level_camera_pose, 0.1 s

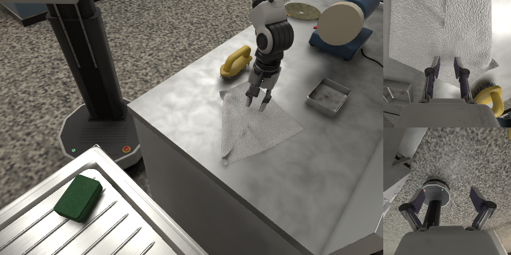R -722 467 282, 0 100 0, -100 0 -4, 96. L 216 530 530, 3 100 -2, -86 4 50, 32. Camera 566, 3 78 63, 100 -3 0
R319617320500600500400500496096 L554632382503600498414504550032

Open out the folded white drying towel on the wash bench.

L555633383502600499415502553032
